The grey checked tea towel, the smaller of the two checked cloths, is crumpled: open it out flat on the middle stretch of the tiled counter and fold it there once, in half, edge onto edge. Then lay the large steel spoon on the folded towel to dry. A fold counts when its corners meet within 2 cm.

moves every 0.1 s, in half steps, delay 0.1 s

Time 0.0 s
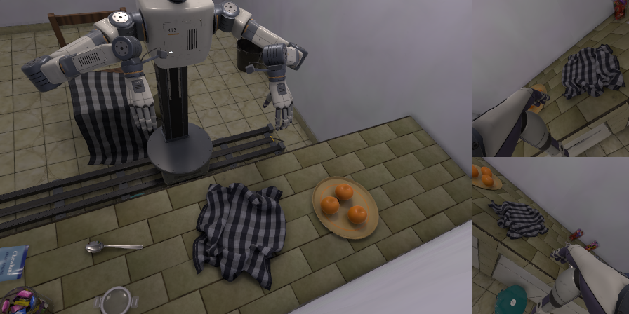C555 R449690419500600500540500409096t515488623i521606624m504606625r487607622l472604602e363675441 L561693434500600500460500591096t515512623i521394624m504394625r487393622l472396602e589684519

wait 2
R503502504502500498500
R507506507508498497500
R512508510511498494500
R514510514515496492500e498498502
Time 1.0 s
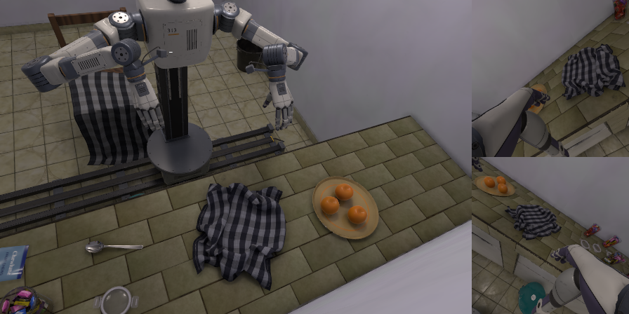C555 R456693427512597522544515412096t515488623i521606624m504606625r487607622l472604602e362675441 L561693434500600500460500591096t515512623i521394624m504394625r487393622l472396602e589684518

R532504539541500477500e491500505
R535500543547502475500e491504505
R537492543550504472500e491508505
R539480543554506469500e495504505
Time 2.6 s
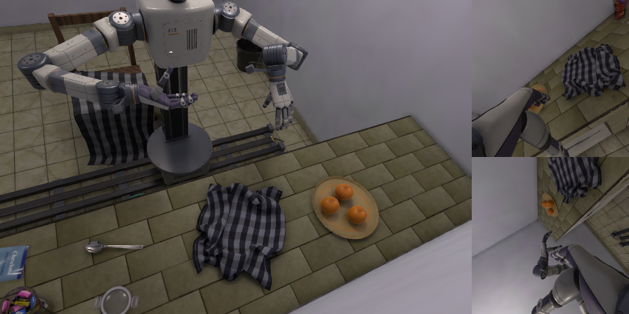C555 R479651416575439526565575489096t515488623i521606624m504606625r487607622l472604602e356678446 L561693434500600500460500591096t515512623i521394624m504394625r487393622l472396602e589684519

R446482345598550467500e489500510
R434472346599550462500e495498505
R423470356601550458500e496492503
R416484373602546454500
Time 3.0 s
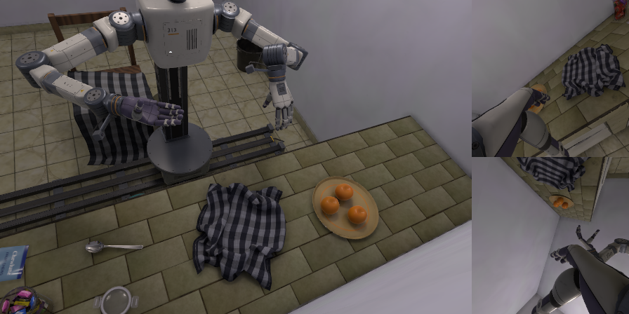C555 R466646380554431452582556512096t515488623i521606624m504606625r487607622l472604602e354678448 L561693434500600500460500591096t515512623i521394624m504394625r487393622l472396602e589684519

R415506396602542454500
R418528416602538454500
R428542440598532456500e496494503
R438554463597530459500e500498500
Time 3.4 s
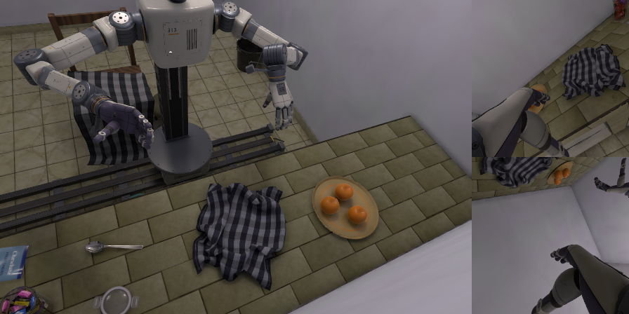C555 R447651357515475404598516512096t515488623i521606624m504606625r487607622l472604602e353676449 L561693434500600500460500591096t515512623i521394624m504394625r487393622l472396602e589684519

R449562486595526461500e500500500
R460566506595524461500
R473564520593524459500
R487556522583524459500
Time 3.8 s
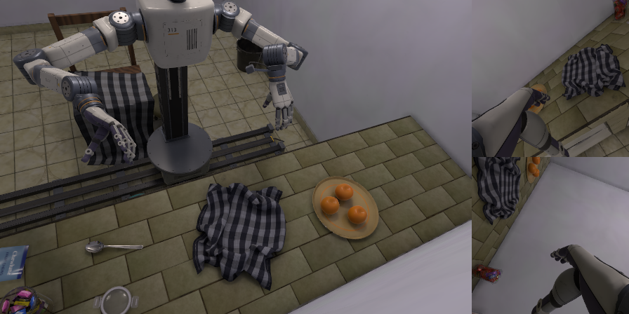C555 R436668356499548412598482489096t515488623i521606624m504606625r487607622l472604602e353675449 L561693434500600500460500591096t515512623i521394624m504394625r487393622l472396602e589684519

R497546521571526463500
R501540520564526466500
R503532520556524469500
R503528520551524474500
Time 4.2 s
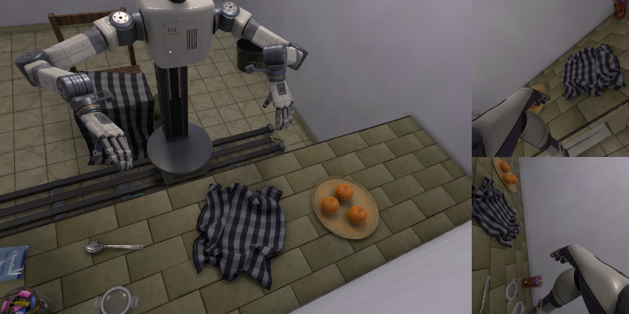C555 R436679362503582443587470461096t515488623i521606624m504606625r487607622l472604602e355675447 L561693434500600500460500591096t515512623i521394624m504394625r487393622l472396602e589684519

R503520520545522477500
R503516520541520479500
R503514518536518484500
R504512516530516487500
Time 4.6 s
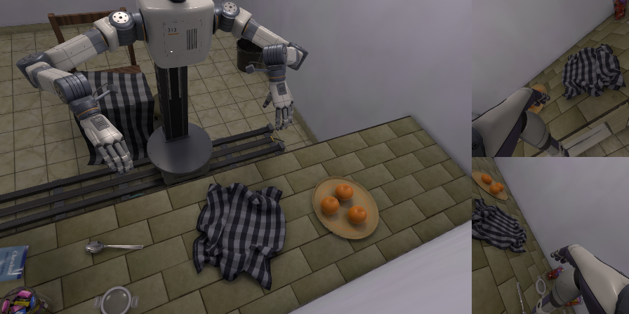C555 R437683367510595470575473440096t515488623i521606624m504606625r487607622l472604602e357676445 L561693434500600500460500591096t515512623i521394624m504394625r487393622l472396602e589684519

R504510514525514490500
R502508512521510491500
R501504508515508494500
R501502504
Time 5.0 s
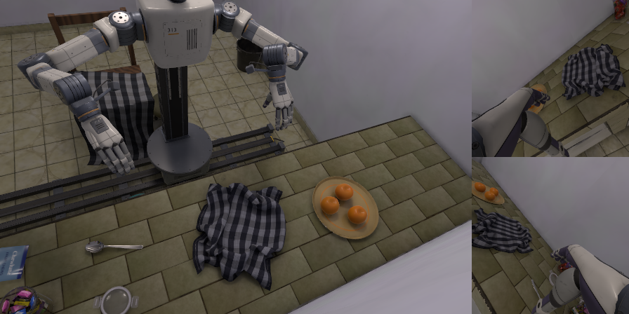C555 R438685370514598484568478430096t515488623i521606624m504606625r487607622l472604602e358676445 L561693434500600500460500591096t515512623i521394624m504394625r487393622l472396602e589684519

R500500502504502499500
hold
hold
Rt500501500i500499500m500499500r500499500l500499500 L498500498t500499500i500501500m500501500r500501500l500501500
Rt500512501i500488501m500488500r500488500l500491505 L489502494498500498500t500489501i500512501m500512500r500512500l500509505
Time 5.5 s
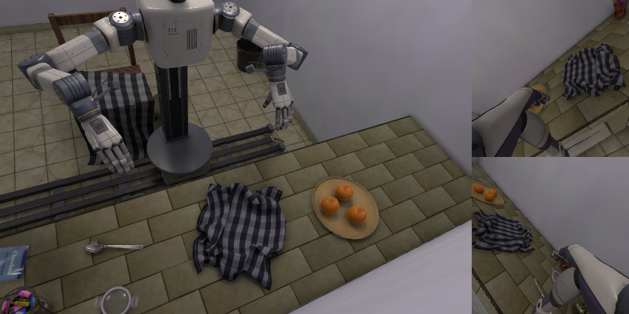C555 R438685370514598485568479429096t515488623i521606624m504606625r487607622l472604602e358676444 L561693434500600500460500591096t515512623i521394624m504394625r487393622l472396602e589684518

Rt500511501i500486501l500492504 L478504487496500499500t500491501i500510501l500508504
Rt500514501i500487501m500488500r500489500 L460510474491500497500t500492501m500510500r500510500
Rt500513500i500488500m500488500r500488500l501489503 L444514462487500494500t500498500m500499500l501503501
R500502500t500513500i500489500m500488500r500488500l500487502 L424518451485500492500t500493501i500504500m500501500
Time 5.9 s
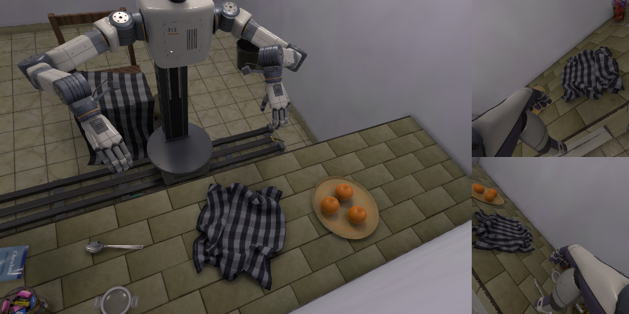C555 R438684370514598485568479429074t515502625i521590626m504593625r488593622l473593608e358676444 L555694430502600496459505591082t515502624i521405625m504406625r488406622l473406608e586686513

Rt500512500i500490500m500488500r500488500l500488501 L412520445483500493500t500498500i500502500
Rt500511500i500488500m500488500r500488500l500492499 L408522441480500491500t500494501i500503501m500503500
Rt500510500i500495500m500489500r500489500l500493499 L408522441478502491500t500502500i501500500m500501500l499497499
Rt500502500i500494500m500495500r500495500l500496500 L410520443478502491500t500501500i500499500e447512445
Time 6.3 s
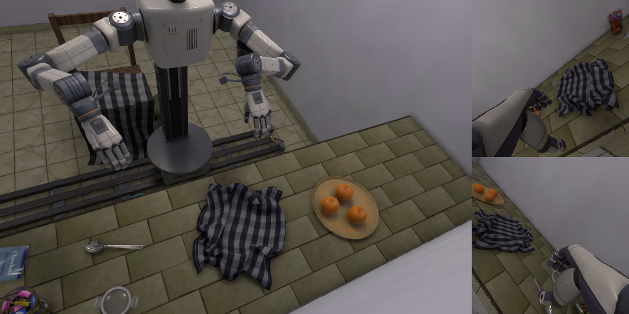C555 R438685370514598485568479429047t515515625i521578626m504579625r488579622l473579609e358676444 L540698419507599485460517590076t515498625i521407626m504406625r488406622l473408608e579689504

Rt500502500m500497500r500497500l500497500 L410520443480500491500i500499499e443506444
L419518448483500493500
R500500500t500509498i500494498m500497499 L433516458485500494500
Rt500503500i500498500m500499500 L453512469489500496500
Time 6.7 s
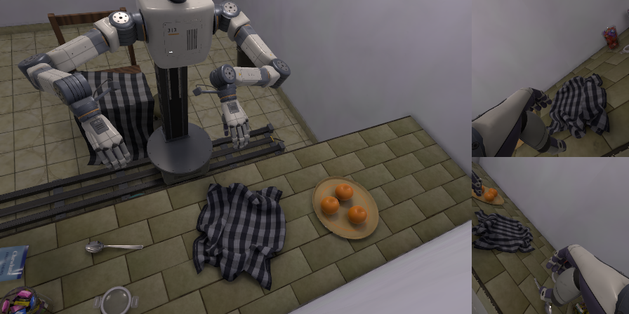C555 R438685370514598485568480429036t515520624i521572626m504572625r488573622l473575609e358676444 L520702406513594470462533587077t515499625i521407625m504407625r488406622l472406607e565692491

Rt500500501i500501500 L469508481491500497500
Rt500497501 L486504490
hold
L500500500
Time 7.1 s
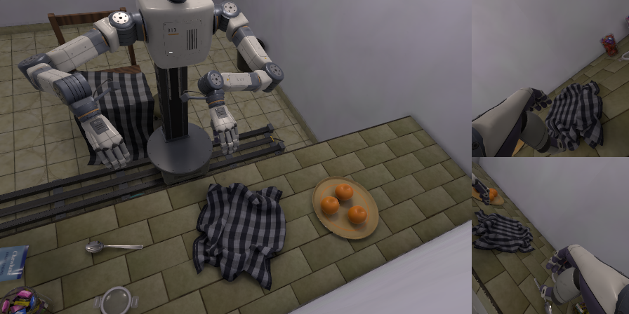C555 R438685370514598485568479429034t515522625i521571625m504572625r488573622l473575609e358676444 L514703402515593466463538585077t515499625i521407625m504407625r488406622l472406607e561693489

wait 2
R500506500 L500506500
R500516500e500518500 L500516500e502512500
R500530500e500532500 L500528500e502526500
R500542498e500542500 L502540500e502540500
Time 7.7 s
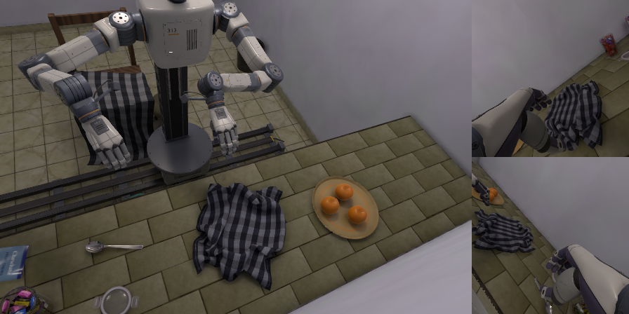C555 R438686371514598485568479429034t515522625i521571625m504572625r488573622l473575609e358677444 L514705402515593465463538585077t515499625i521407625m504407625r488406622l472406607e561694489

R500550498e498546502 L500550500e500548502
R500552500e496546503 L500554500e500550502
R500550502e498546502 L500550500e500548500
R500546500e498548500 L500546500e500546500
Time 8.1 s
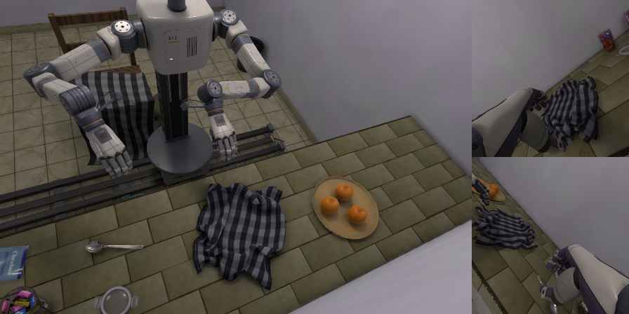C555 R438698370514598485568480429034t515522625i521571625m504572625r488573622l473575609e358688445 L514716402515593466463538585077t515499625i521407625m504407625r488406622l472406607e562705489

R500546500e500548500 L500546500e500546500
R500546500e500546500 L500546500e500546500
R500544500e500546500 L500544500e500546500
R500544500e500546500 L500544500e500546500
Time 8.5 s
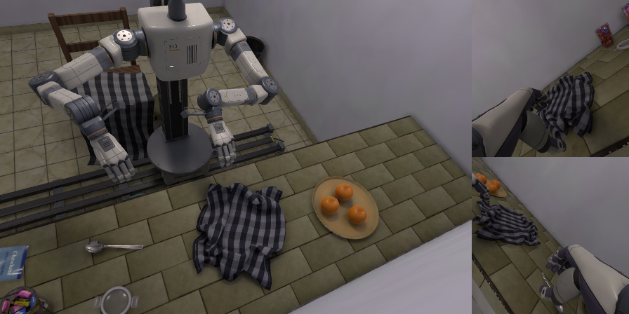C555 R438706370514598485568479429034t515522625i521571625m504572625r488573622l473575609e358696445 L514724402515593466463538585077t515499625i521407625m504407625r488406622l472406607e562713489

R500546500e500546500 L500546500e500546500
R500546500e500546500 L500546500e500546500
R500546500e500546500 L500546500e500546500
R500544500e500544500 L500544500e500544500
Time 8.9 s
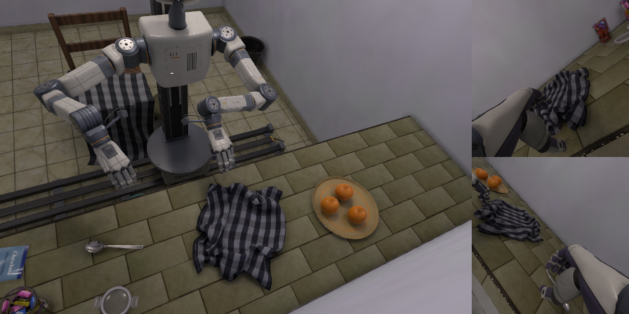C555 R438717370514598485568479429034t515522625i521571625m504572625r488573622l473575609e358708445 L514735402515593466463538585077t515499625i521407625m504407625r488406622l472406607e562725489

R500544500e500544500 L500544500e500544500
R500544500e500544500 L500544500e500544500
R500540500e500544500 L500540500e500542500
R500532500e502540498 L500532500e500536498
